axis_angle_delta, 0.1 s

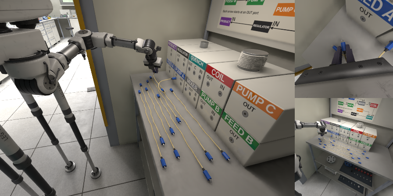R 606 526 73, 8 53 -84, 99 -15 0, 14. Base. Camera 787 -355 454, -22 80 -56, 97 26 0

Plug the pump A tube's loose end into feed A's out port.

position: -0.1 0.8 0.9; rotation: 0.00 0.00 -1.00 13.9; gripper: 0.0
base: 0.0 0.0 0.0
